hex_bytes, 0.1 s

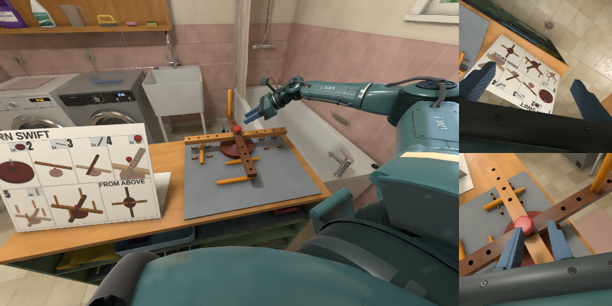R 76 337 570, -75 65 16, 18 -4 98, 34. L -351 4 93, 0 100 0, -87 0 -49, 110. Base. Head -29 43. Camera 496, 0 69 73, 100 0 0

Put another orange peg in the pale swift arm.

7726D77EA8B57B6764B00800800800800800800000800800800800800
